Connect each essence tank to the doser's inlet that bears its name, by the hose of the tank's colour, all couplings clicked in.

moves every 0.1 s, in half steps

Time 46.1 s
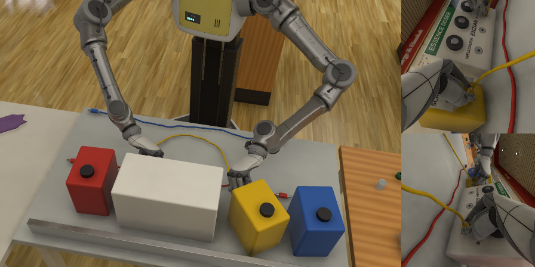C547 R468752434498573432596482477004t516534634i518562636m507549568r489547560e416661532 L541751417507572431583534544004t516464634i518437636m507451568r488453560e628696510

R499496504t504537483 L499496504500500500500t504463483
Rt504537483 Lt504463483
Rt504537483 Lt504463483
Rt504537483 Lt504463483
R499498504t504537483 L498496502t504463483
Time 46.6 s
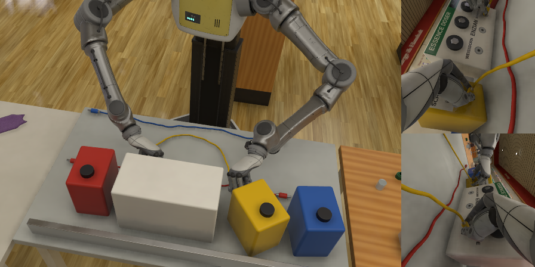C547 R468751434498574432596482477004t516534634i518561636m507549568r489547560e416661532 L541751417507572431583534544004t516464634i518437636m507451568r488453560e628696510

Rt504537483 Lt504463483
Rt504537483 Lt504463483
Rt504537483 Lt504463483
Rt504537483 Lt504463483
Rt504537483 Lt504463483
Rt504537483 Lt504463483
Rt504537483 Lt504463483
Rt503532487i506469485 Lt503468486i505531485
R497498507t501514496i502486495 L499498504t501486496i502514495
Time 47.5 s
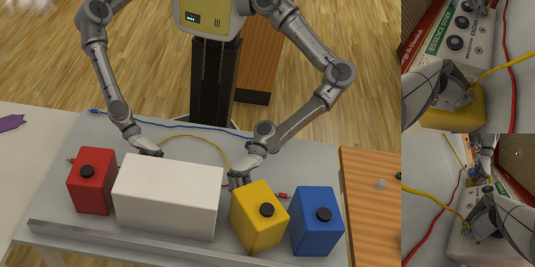C547 R468751434498574432596482477004t516534634i517562636m507549568r489547560e417661532 L541751417506572431583534544004t516464634i518437636m507451568r488453560e627696510

R498496509t500499500i501500500 L497498507t500501500i500499500
R498496509i501500500
Ri500500499 L497498507
Rt500500499i500500499 Lt500500499i500500499
